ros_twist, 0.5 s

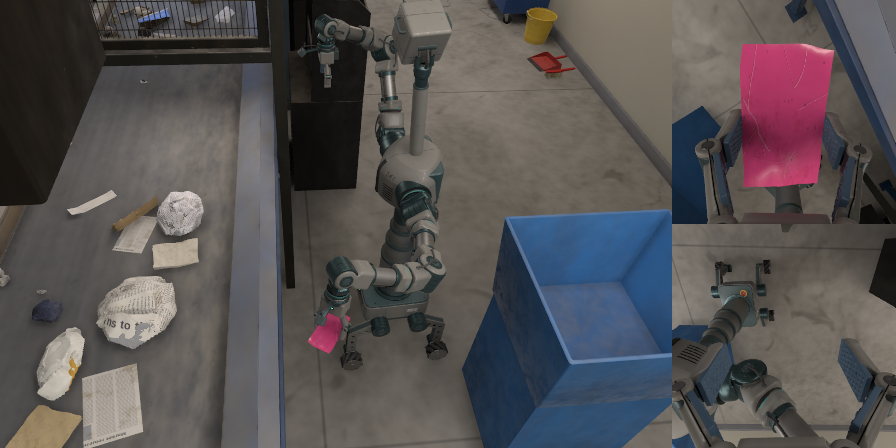R 301 -334 1333, 0 0 -100, 0 -100 0, 96. L 425 668 1140, 13 15 -98, 79 -61 2, 69. Base. Camera 568 1458 2419, -13 -68 -72, -99 15 3

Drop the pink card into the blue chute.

right_twist: {linear: {x: 0.000, y: -0.001, z: 0.000}, angular: {x: 0.00, y: 0.00, z: 0.00}}
right_gripper: {position: 0.096}
left_twist: {linear: {x: 0.000, y: -0.001, z: 0.001}, angular: {x: 0.00, y: 0.00, z: 0.00}}
left_gripper: {position: 0.060}
cmd_vel: {linear: {x: -0.131, y: -0.129}, angular: {z: 0.637}}
